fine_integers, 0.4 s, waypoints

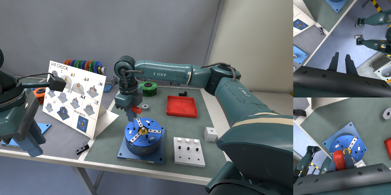R 453 -250 151, -5 -3 -100, 39 -92 1, 17. L 399 30 259, 0 0 -100, -96 27 0, 22. Base. Head -37 34. Camera 99 -53 520, 66 -50 -57, -60 -80 0
45339,-25032,15054,30621,6208,-839,1737,39871,3040,25944,-19002,24986,-30,2188,0,0,0,-6478,6020

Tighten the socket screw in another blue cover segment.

45382,-25266,14948,30295,-8429,-733,47,39930,3054,25939,-19009,24982,-25,2188,6,-4,1,-6474,6020
